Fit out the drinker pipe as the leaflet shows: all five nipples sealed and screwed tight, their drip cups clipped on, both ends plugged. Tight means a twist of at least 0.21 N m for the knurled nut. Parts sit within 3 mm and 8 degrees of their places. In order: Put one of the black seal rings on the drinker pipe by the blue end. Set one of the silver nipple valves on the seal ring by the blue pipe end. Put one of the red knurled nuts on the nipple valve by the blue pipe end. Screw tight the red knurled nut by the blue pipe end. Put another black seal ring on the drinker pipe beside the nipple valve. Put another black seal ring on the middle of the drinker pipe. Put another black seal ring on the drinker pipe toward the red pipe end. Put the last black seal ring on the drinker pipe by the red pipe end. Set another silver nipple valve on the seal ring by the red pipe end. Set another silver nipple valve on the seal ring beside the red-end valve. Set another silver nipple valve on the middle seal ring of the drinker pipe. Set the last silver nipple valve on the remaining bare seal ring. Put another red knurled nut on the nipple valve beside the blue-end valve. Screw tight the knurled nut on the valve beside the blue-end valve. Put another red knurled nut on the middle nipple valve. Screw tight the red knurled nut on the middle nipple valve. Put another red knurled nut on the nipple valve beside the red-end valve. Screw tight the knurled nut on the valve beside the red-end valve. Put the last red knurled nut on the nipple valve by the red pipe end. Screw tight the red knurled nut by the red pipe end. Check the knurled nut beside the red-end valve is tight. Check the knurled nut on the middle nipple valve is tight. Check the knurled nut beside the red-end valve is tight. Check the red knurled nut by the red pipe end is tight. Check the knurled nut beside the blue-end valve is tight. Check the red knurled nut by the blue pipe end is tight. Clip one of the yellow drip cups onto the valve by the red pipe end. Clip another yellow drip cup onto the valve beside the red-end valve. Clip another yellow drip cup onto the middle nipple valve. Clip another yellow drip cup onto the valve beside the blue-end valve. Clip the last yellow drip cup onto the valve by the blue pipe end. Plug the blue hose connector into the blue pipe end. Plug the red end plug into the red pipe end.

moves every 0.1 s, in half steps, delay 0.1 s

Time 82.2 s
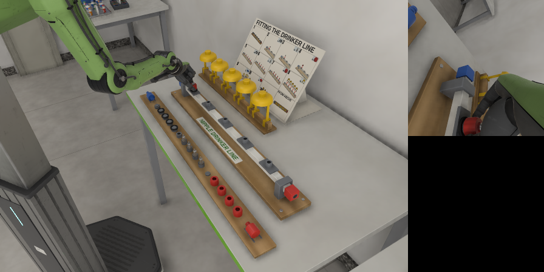C539 R481672540552585504492500600014t515526625i515566626m506543574r490541566e430609451

R503498501500520519500i502487496m500500497r500500497
R503498501500524521500t502513497i502487497m500500497r500500497
R503498501501524523500m500500497r500500497
R503498501502526520500m500500497r500500497
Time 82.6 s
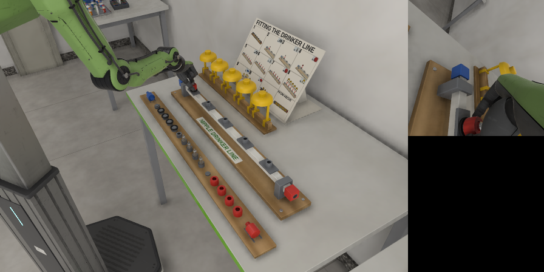C539 R481672540539592497506500600012t515527624i516565625m506544570r490541562e432608453

R504498501502526520500m500500497r500501497
R504498499502526520500
R504498499503526518500m500500497r500501497
R502500499505526517500
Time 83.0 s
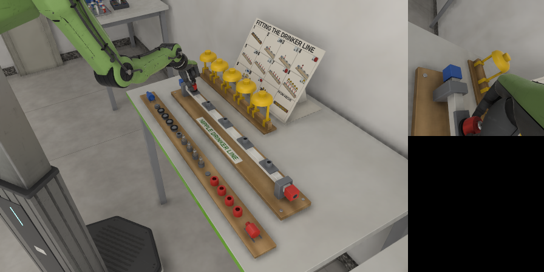C539 R481672540525597493525501597012t515528624i516565625m506544567r490542558e434607456

R502500499505526517500m500500497r500501498
R502500499505526517500
R504500499507528517500
R504500499509528516500t503513497m500501499
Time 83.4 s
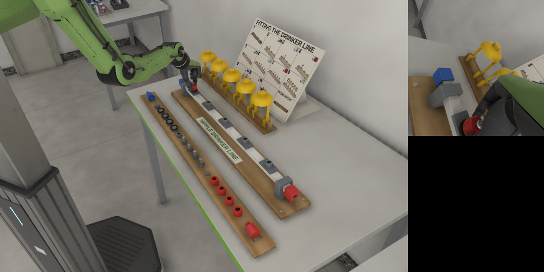C539 R481672540512599494542501591012t515528624i516565625m507544563r490543556e435607457

R502500499509526516500
R502500499509526516500
R502500499511526515500
R501498497511526515500
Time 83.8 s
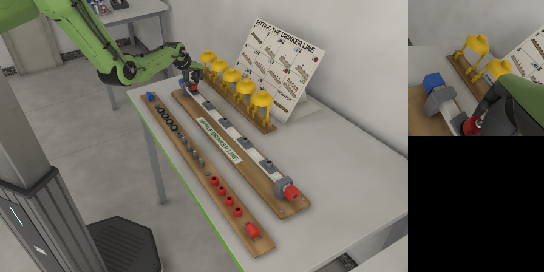C539 R481672540500600500559500581012t515528624i516565625m507545563r490543556e436606456

R501498497513526515500
R501500497512526513500
R501500497514526512500
R501500497515526514500
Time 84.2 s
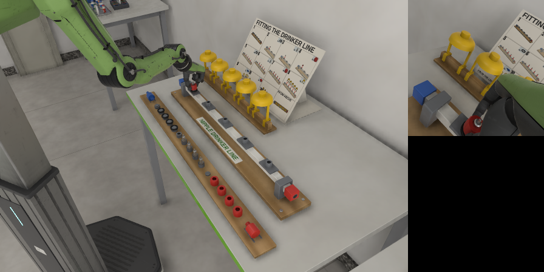C539 R481672540491599509573500569012t515528624i516565625m507545563r490543556e436607454

R501500497517526514500
R501500497516524512500
R501500497518524511500
R501500497521522512500
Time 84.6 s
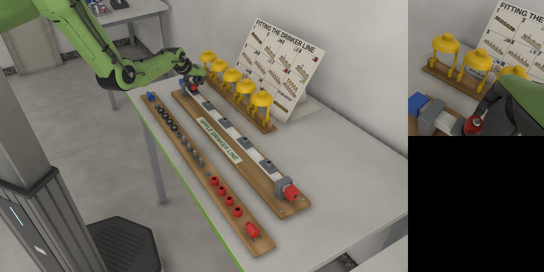C539 R481672540485596523584500555012t515528624i516565625m507545563r490543556e436608452

R501500496521522512500
R501500497520518511500
R499500498518516509500
R499498498513510507500t504513496i501488496
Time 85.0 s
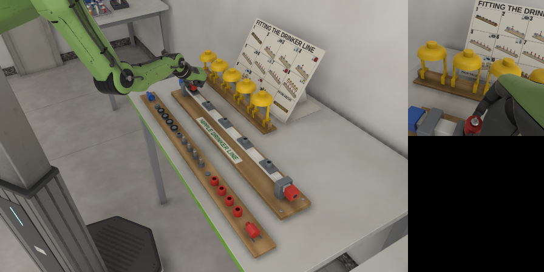C539 R481672540482590539591500542012t515528624i516565625m507545563r490543556e435608448

R500498500507504502500
hold
hold
Rt503510498i501491498
Rt501503499i500497499
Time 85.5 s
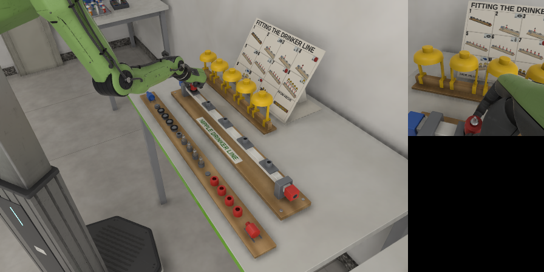C539 R481672540482588543592500539012t515527624i515565625m507545563r490543556e435609446

Rt500499500i500501500
Rt500498500i500502500
Rt500497500i500503500
Ri500503500
hold
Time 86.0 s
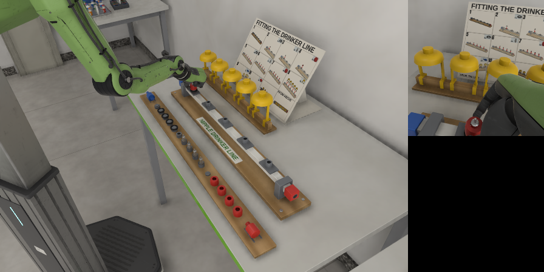C539 R481672540482588543592500539017t515524624i515568625m507545563r490543556e435609446

Ri500502500m500499505r500498504
R500502500498500501500m500498507r500497506
R498500501491492497500m500498507r500498506
R499498503482484491500i500501500m500500506r500500506
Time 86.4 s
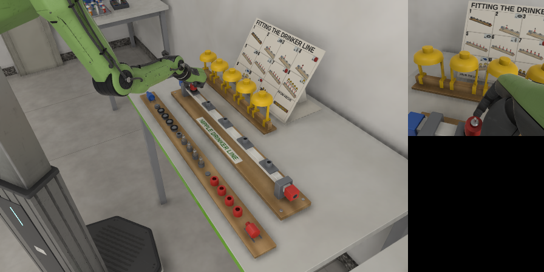C539 R481672540482589542592500539018t515523624i515570625m507543568r490540560e435609446

R499498504477480488500m500501504
R499500504476476489500m500500502r500500503
R497500505477474486500m500501502
R497498505479472486500
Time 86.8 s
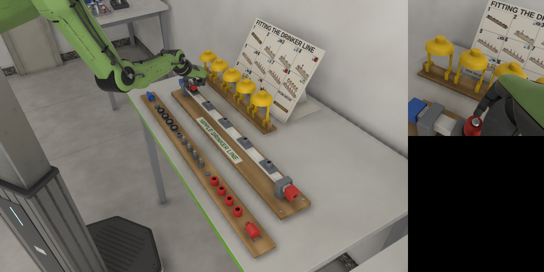C539 R481672540484595525585500553019t515523624i515571625m507543573r490540566e436608450

R497498505481472485500
R497498505483472486500
R497500503483472486500
R497500503485470484500
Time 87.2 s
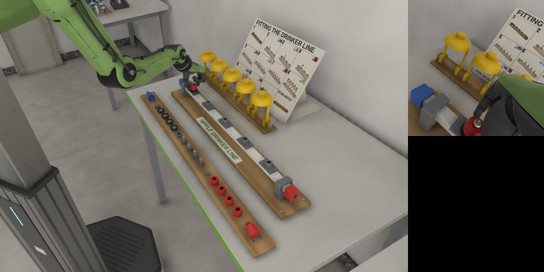C539 R481672540491599510573500569019t515523624i515571625m507544574r490540566e436607454

R497498503486470483500
R496500501486470483500
R496500501486470483500
R496502501488470483500
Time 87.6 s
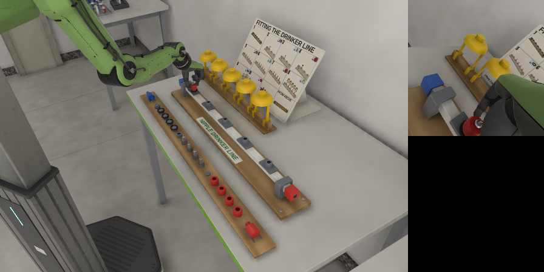C539 R481672540502600499556500583019t515523624i515571625m507544574r490540566e436607456

R496502501490470482500
R494500502492470481500
R494500502492470481500
R494500500492470481500
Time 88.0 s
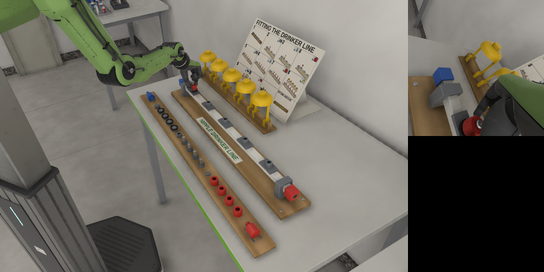C539 R481672540515599494537500593019t515523624i515571625m507544574r490540566e435607457

R496502499494470479500
R496500499495470478500
R496500499497472478500
R496500499497472478500
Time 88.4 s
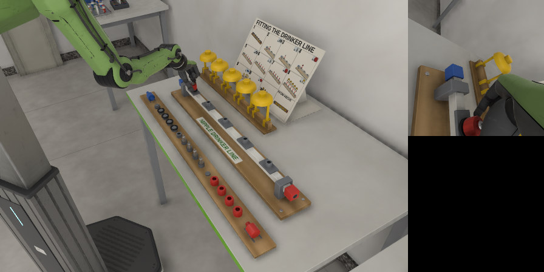C539 R481672540531595494516500599019t515523624i515571625m507544574r490540566e433607455

R495502497499472475500
R495502497499472475500
R495504497499476477500
R496502499500480481500
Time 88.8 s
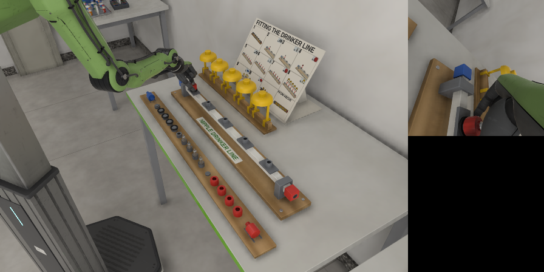C539 R481672540547588501497501600019t515523624i515571625m507544574r490540566e431609452

hold
R500500500501496496500
hold
hold
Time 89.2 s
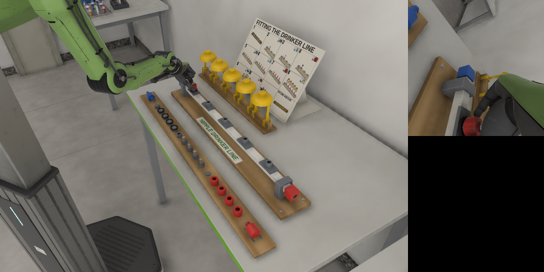C539 R481672540553584505490501599019t515523624i515571625m507544574r490540566e430609451

Rt500503500i500496500
Rt500504500i500495500
Rt500504500i500495500
Rt500504500i500495500
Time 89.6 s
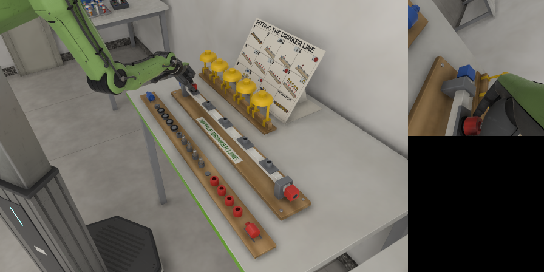C539 R481672540553584505490501599015t515526624i515568625m507544574r490540566e430609451

R500500500501502502500t500499500i500499500
R500500500500506506500t501505499i501494498m500500499r500500499
R503498501500512513500t501510498i502489497m500500497r500500497
R503498503500520519500t501513497i502486496
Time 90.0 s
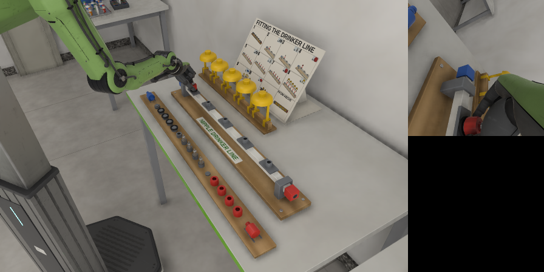C539 R481672540551586504493500600013t515527624i515566625m507544574r490540565e430609451

R503498503500524521500m500500497r500500497
R504498501500524521500t502514496i502486496m500500497r500500497
R504498501500524521500m500500497
R504498501502526520500m500500497r500500497
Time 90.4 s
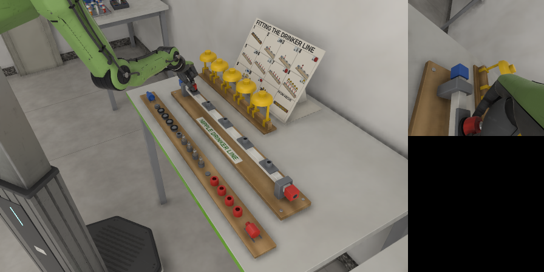C539 R481672540538593497509500600011t514528624i516565625m507544570r490540561e432608454

R504498501504526520500m500500497
R504498501504526520500m500500497r500501497
R504498501503526518500
R504498499505526517500m500500497r500501498
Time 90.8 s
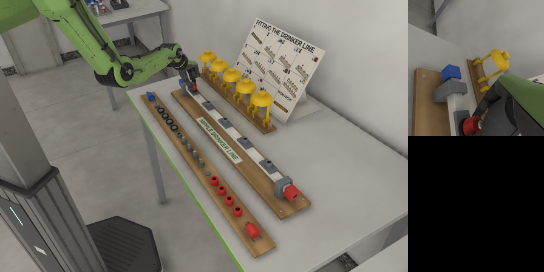C539 R481672540523597493527500596011t514528624i516565625m507544566r490541558e434607456

R502500499507526517500
R502500499507526517500
R502498499507528517500m500501499r500502499
R502498499509528516500
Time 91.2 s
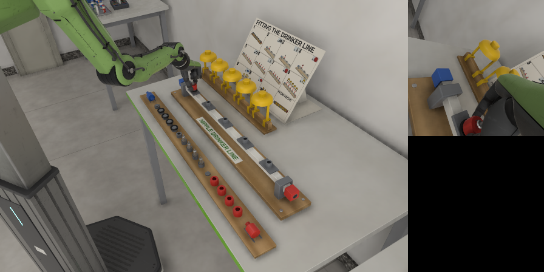C539 R481672540510599495544500590011t514528624i516565625m507544563r490541556e435607457

R502498499509528516500
R501498497511526515500
R501500497510526514500t505513496
R501500497510526514500
